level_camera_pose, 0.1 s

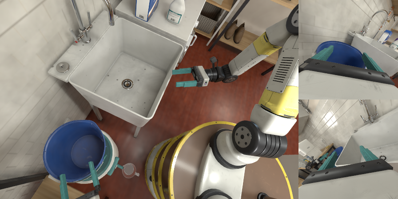R 225 609 373, -98 17 -8, -2 36 93, 87. L -202 714 -48, -38 14 91, 90 -15 40, 110. Camera 1038, 13 92 38, 99 -14 0
R556652343402517492498536593087 L449679238462514591590485540110

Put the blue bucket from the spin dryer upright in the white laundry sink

R546648337403522489497532595082 L452677235463519591591487540110
